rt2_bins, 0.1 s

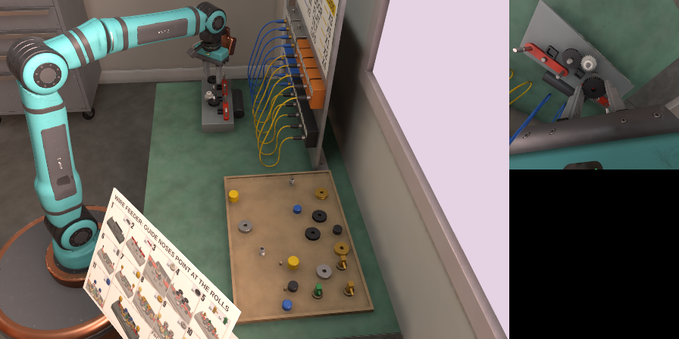R 667 169 120, 0 0 -100, -54 84 0, 39. Base. Camera 193 -1101 1018, 32 63 -71, 90 -44 2

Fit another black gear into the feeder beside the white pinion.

0 128 128 128 128 128 128 187 128 128 128
